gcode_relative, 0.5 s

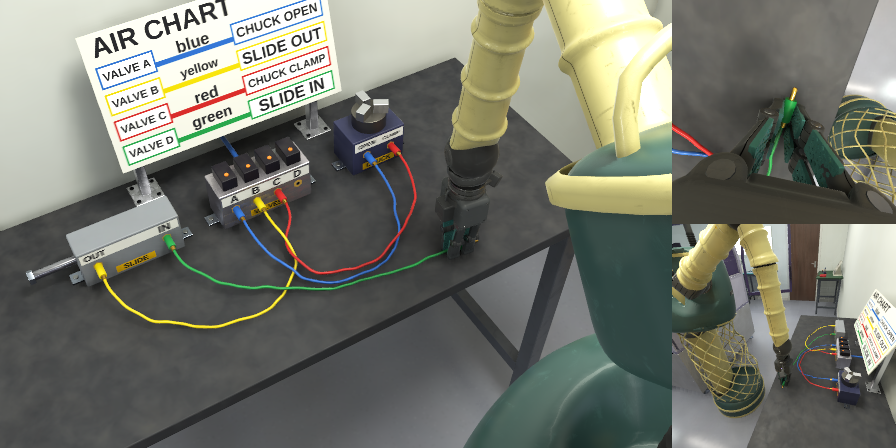R 553 -516 18, 0 0 -100, -91 41 0, 12. Base. Camera 60 306 1131, 46 -47 -75, -73 -69 -2

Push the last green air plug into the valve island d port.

G91 G1 X2.3 Y1.5 Z25.6 A0.0 B0.0 C2.2 S0.3
